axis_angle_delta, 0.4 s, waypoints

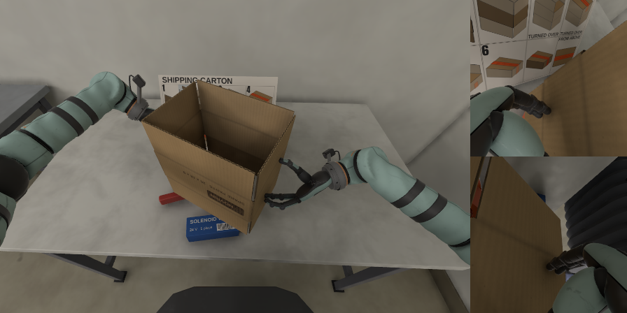R 379 -95 226, 21 95 23, -60 31 -74, 81, tips 13 -8 103, 18 83 106, 3 90 105. L 523 155 224, -67 -67 -32, -66 33 68, 81, tips 12 9 102, 18 -83 106, 4 -89 106. Base. Head 0 45. Camera 121 0 620, 64 0 -77, 0 -100 0

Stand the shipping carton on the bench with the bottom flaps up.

right position: 0.2 0.5 0.2; rotation: 0.99 0.04 -0.16 0.4; gripper: 6.7; thumb: 0.5 0.2 0.1; index: 0.0 -0.9 0.1; middle: 0.0 0.1 0.0
left position: -0.3 -0.6 0.0; rotation: -0.63 -0.06 -0.77 0.3; gripper: 6.8; thumb: 0.5 -0.3 0.0; index: 0.2 0.8 0.1; middle: 0.0 0.0 0.0
base: 0.0 1.4 0.1
